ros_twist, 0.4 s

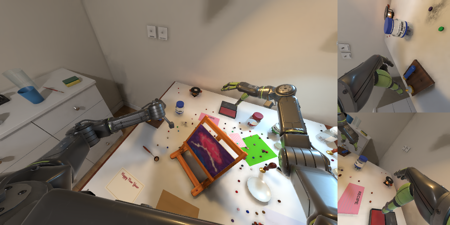R 660 -250 167, 28 41 -87, 48 73 50, 96, tips 15 -12 123, 21 106 124, 4 106 125, -13 107 122, -28 104 102. L 555 179 70, 23 55 -80, -93 37 0, 51, tips 15 -2 126, 15 -93 126, 7 -43 74, -10 -40 66, -22 -39 59. Base. Head 10 48. Camera 101 13 594, 66 12 -74, 17 -98 0

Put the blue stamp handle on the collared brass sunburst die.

right_twist: {linear: {x: 0.000, y: 0.000, z: 0.000}, angular: {x: 0.00, y: 0.00, z: 0.00}}
right_gripper: {position: 0.096}
right_thumb: {thumb_x: 0.000, thumb_y: 0.000, thumb_z: 0.000}
right_index: {index_x: 0.000, index_y: 0.000, index_z: 0.000}
right_middle: {middle_x: 0.000, middle_y: 0.000, middle_z: 0.000}
right_ring: {ring_x: 0.000, ring_y: 0.000, ring_z: 0.000}
right_little: {little_x: 0.000, little_y: 0.000, little_z: 0.000}
left_twist: {linear: {x: 0.000, y: 0.001, z: -0.043}, angular: {x: 0.00, y: 0.00, z: -0.02}}
left_gripper: {position: 0.038}
left_thumb: {thumb_x: 0.000, thumb_y: -0.009, thumb_z: -0.012}
left_index: {index_x: 0.003, index_y: 0.039, index_z: -0.044}
left_middle: {middle_x: 0.000, middle_y: 0.000, middle_z: 0.000}
left_ring: {ring_x: 0.000, ring_y: 0.000, ring_z: 0.000}
left_little: {little_x: 0.000, little_y: 0.000, little_z: 0.000}
cmd_vel: {linear: {x: 0.000, y: 0.000}, angular: {z: 0.000}}
head: {pan: 0.00, tilt: 0.00}
